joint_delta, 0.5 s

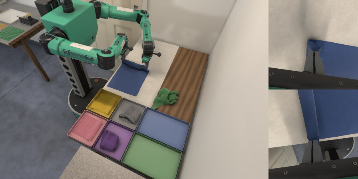R joints 91 -1 -105 107 85 -72 108, 382 133 90, 0 6 -100, 1 -100 -6, 2. L joints 77 32 -87 95 77 -90 64, 602 137 87, 0 6 -100, 1 -100 -6, 2. Torso joints 616. Base. Camera 922 -792 1013, -26 56 -79, 90 43 0

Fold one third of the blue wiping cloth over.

R465630489606402595500502 L518388452438471429556501 T503 B500500500
